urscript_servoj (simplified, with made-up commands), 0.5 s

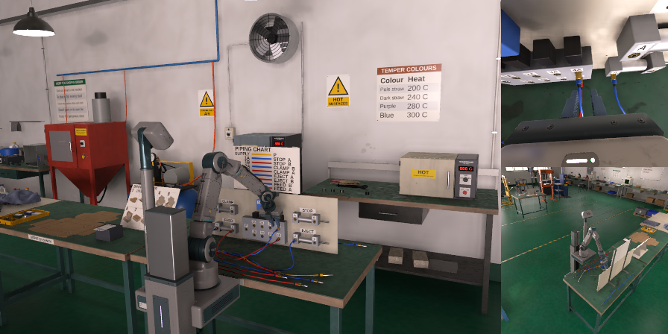R joints -8 18 -24 113 35 24 -42, 599 -95 972, 50 -1 -86, 0 -100 0, 24. Torso joints 455. Base. Camera -1316 -1062 1625, 85 50 -16, 50 -87 -3
servoj([-0.1413, 0.3093, -0.4226, 1.9781, 0.6041, 0.4225, -0.7264])
rq_move(200)
set_torso([0.455])
set_base([0.000, 0.000, 0.0000])

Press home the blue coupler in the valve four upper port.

servoj([-0.1356, 0.3387, -0.3834, 1.9975, 0.6430, 0.3691, -0.7429])
set_base([0.000, 0.000, -0.0005])
